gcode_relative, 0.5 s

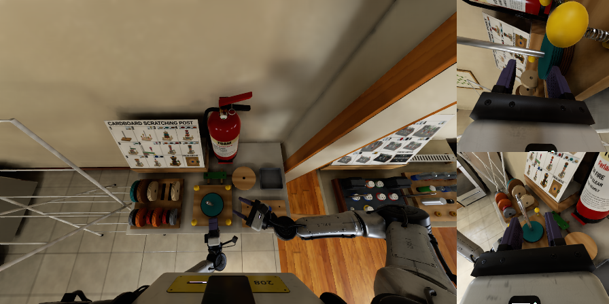R 232 -43 282, 42 86 -28, 90 -44 0, 42. L 169 77 59, 99 12 0, 0 0 -100, 56. Base. Head 0 69. Camera 216 0 911, 36 0 -93, 0 -100 0

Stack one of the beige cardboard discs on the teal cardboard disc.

T2 G91 G1 X-3.7 Y3.2 Z15.7 A-1.5 B1.0 C1.0 S51.3
